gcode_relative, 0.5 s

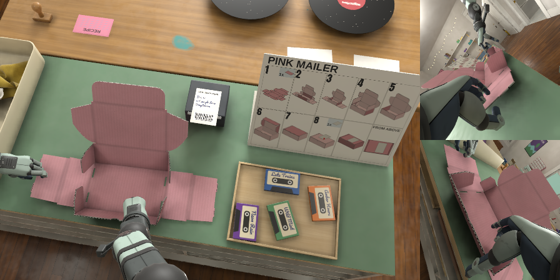R 431 -71 66, -5 -2 -100, 97 24 -5, 62, tips 13 -11 103, 13 90 104, 5 37 62, -8 34 55. L 546 219 39, 0 -30 -95, 1 95 -30, 18, tips 14 -18 91, 14 -61 92, 5 -36 62, -8 -34 56. Base. Camera 224 -263 1100, 38 0 -92, 1 -100 1

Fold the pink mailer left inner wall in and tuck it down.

T1 G91 G1 X0.1 Y0.6 Z-48.9 A0.0 B0.0 C0.0 S61.7
T2 G91 G1 X2.0 Y-5.1 Z-13.8 A-0.5 B0.1 C-0.4 S17.9
